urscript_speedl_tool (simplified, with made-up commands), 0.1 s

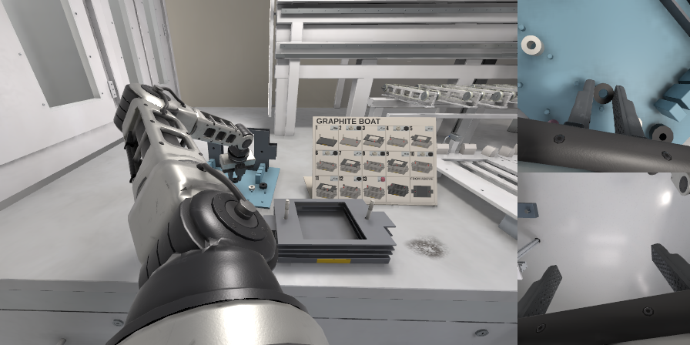R 244 236 -603, 0 100 0, -23 0 97, 110. L -89 383 680, -17 90 40, 92 0 38, 23. Base. Head 77 28. Camera 1259, 0 47 88, 100 0 0

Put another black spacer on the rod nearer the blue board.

right: speedl(in_tool([0.000, 0.000, 0.000, 0.00, 0.00, 0.00]), a=5)
right: rq_move(0)
left: speedl(in_tool([-0.084, 0.027, -0.203, 0.02, 0.00, -0.07]), a=5)
left: rq_move(254)
set_base([0.000, 0.000, 0.00])
set_head([0.00, 0.00])
